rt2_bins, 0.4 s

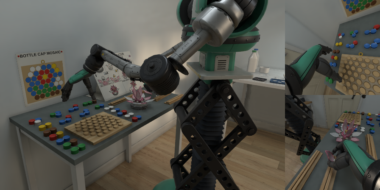R 180 -406 56, -52 30 -80, 54 84 -4, 13, tips 15 26 124, 15 64 126, 6 43 72, -10 40 64, -22 39 58. L 550 14 166, 0 0 -100, -100 0 0, 96, tips 15 12 123, 21 -106 124, 4 -106 125, -13 -107 122, -28 -104 102. Base. Camera 279 882 476, 0 -95 -32, -100 0 1

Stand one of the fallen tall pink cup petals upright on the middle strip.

0 126 132 128 123 133 128 232 128 128 128 128 128 128 128 128 128 128 128 128 128 128 128 128 128 128 128 128 128 0 128 128 128 128 128 128 128 128 128 128 128 128 128 128 128 128 128 128
